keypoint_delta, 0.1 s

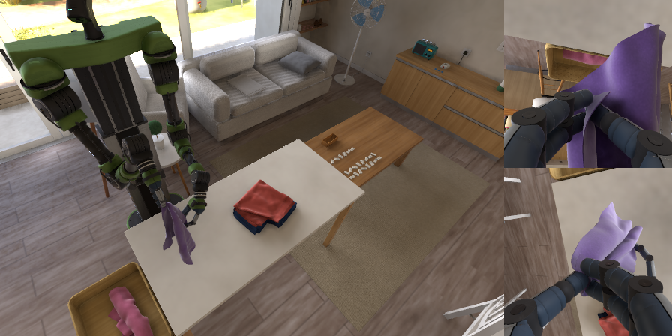R -298 867 578, 18 95 -25, -54 31 78, 0, tips 0 -8 146, 12 2 147, -12 3 148. L -267 1147 645, -54 59 -60, 74 0 -67, 0, tips 0 7 146, 12 -4 148, -12 -3 147. Base. Camera 2140, 4 75 66, 100 -5 0

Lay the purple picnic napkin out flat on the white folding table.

R500500494500500499500500500t500517492i500487494m500486493 L512470506514517508513518507t500483491i500516492m500513494 B500500500
